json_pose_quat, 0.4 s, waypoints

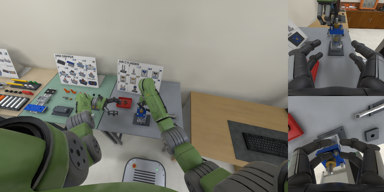R 498 52 148, 0 -1 -100, -35 -94 1, 15, tips 18 -15 131, 18 16 131, -18 16 131, -18 -15 131. L 461 259 160, 0 -97 -26, -100 0 0, 72, tips 18 44 147, 18 -44 147, -18 -43 147, -18 44 146. Base. Camera 106 13 843, 58 8 -81, 14 -99 0
{"right": {"position": [0.498, 0.052, 0.148], "rotation": [0.004, 0.984, -0.178, -0.001], "gripper": 0.015, "thumb": [0.018, -0.015, 0.131], "index": [0.018, 0.016, 0.131], "middle": [-0.018, 0.016, 0.131], "ring": [-0.018, -0.015, 0.131]}, "left": {"position": [0.461, 0.259, 0.160], "rotation": [0.431, 0.560, -0.560, 0.431], "gripper": 0.072, "thumb": [0.018, 0.044, 0.147], "index": [0.018, -0.044, 0.147], "middle": [-0.018, -0.043, 0.147], "ring": [-0.018, 0.044, 0.146]}, "base": [0.000, 0.000, 0.000]}

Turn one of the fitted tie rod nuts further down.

{"right": {"rotation": [-0.001, 0.991, -0.133, 0.000], "gripper": 0.014, "thumb": [0.018, -0.016, 0.131], "index": [0.018, 0.015, 0.131], "ring": [-0.018, -0.016, 0.131]}, "left": {"position": [0.461, 0.259, 0.159], "rotation": [0.428, 0.562, -0.562, 0.430], "gripper": 0.073, "middle": [-0.018, -0.044, 0.147], "ring": [-0.018, 0.044, 0.147]}}
